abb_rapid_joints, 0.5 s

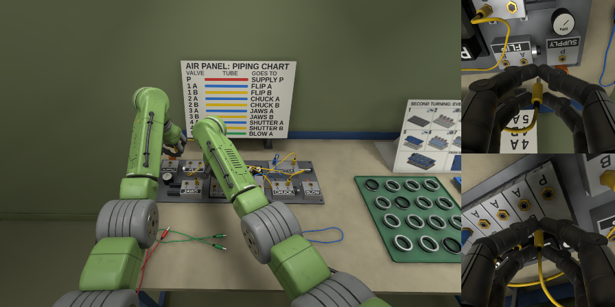R joints -27 34 34 35 28 -115 -1, 643 34 95, 20 -10 -97, 44 90 0, 0, tips 18 -6 147, 18 9 147, -18 11 147, -18 -9 148. L joints 1 26 48 41 45 -123 -56, 689 203 170, 27 -3 -96, 13 99 1, 0, tips 18 5 146, 18 -7 146, -18 -12 147, -18 11 147. Torso joints 776. Base. Head 0 46. Camera 116 1 744, 70 0 -72, 0 -100 0
T_ROB_R: MoveAbsJ [-26.7,33.9,33.6,34.9,28.0,-115.4,-0.6], vmax, fine, tool0;
T_ROB_R: g_MoveTo 0.0;
T_ROB_R: Set_thumb [18.0,-5.9,147.1];
T_ROB_R: Set_index [18.4,8.8,146.8];
T_ROB_R: Set_middle [-18.4,10.9,147.1];
T_ROB_R: Set_ring [-18.4,-9.0,147.8];
T_ROB_L: MoveAbsJ [1.3,26.5,47.5,40.7,44.6,-123.0,-55.8], vmax, fine, tool0;
T_ROB_L: g_MoveTo 0.0;
T_ROB_L: Set_thumb [18.3,5.5,145.8];
T_ROB_L: Set_index [18.4,-7.0,145.7];
T_ROB_L: Set_middle [-18.4,-11.9,146.8];
T_ROB_L: Set_ring [-18.4,10.9,146.8];
Set_torso [775.9];
Set_base [0.0,0.0,0.0];
Set_head [0.0,45.7];

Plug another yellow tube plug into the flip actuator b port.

T_ROB_R: MoveAbsJ [-27.0,33.8,33.5,34.9,27.8,-115.1,-0.5], vmax, fine, tool0;
T_ROB_R: Set_thumb [18.0,9.9,139.1];
T_ROB_R: Set_index [18.4,-12.2,136.2];
T_ROB_R: Set_middle [-18.4,-10.9,136.3];
T_ROB_R: Set_ring [-18.4,14.5,135.8];
T_ROB_L: g_MoveTo 0.1;
T_ROB_L: Set_thumb [18.3,2.1,144.2];
T_ROB_L: Set_index [18.4,-2.0,143.2];
T_ROB_L: Set_middle [-18.4,-4.4,143.6];
T_ROB_L: Set_ring [-18.4,3.1,143.7];
